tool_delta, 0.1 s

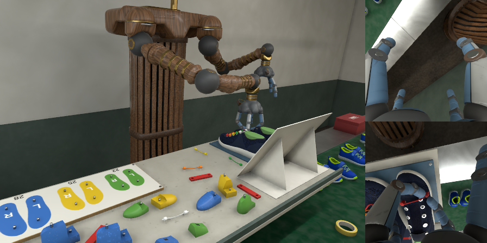R 403 496 1430, 3 100 -8, 95 -5 -31, 12, tips 0 -16 163, 146 0 158, 0 16 163, -143 0 160. L 560 337 1800, 0 100 0, -79 0 -62, 195, tips 0 110 179, 110 0 179, 0 -110 179, -110 0 179. Base. Camera 557, 1 31 95, 100 -4 0

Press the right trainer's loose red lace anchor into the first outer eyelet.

R500500500500500500495t500504500i500500500m500496500r496500496 L500500500 B500500500
